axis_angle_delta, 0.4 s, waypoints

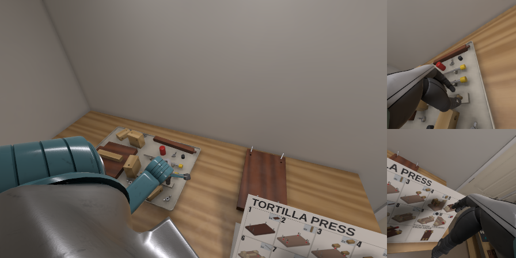R 377 -161 274, 0 0 -100, 100 0 0, 96, tips 15 -12 123, 21 106 124, 4 106 125. L 285 474 50, 0 0 -100, -51 -86 0, 9, tips 15 -29 124, 16 -63 125, 6 -44 74. Base. Head 50 40. Camera 77 64 700, 49 58 -65, 76 -65 0

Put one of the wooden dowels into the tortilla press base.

right position: 0.0 0.0 0.0
left position: 0.0 0.0 -1.8; gripper: 1.0; thumb: 0.0 0.0 0.0; index: 0.0 -0.1 0.0; middle: 0.0 0.0 -0.1
base: 0.0 0.0 0.0
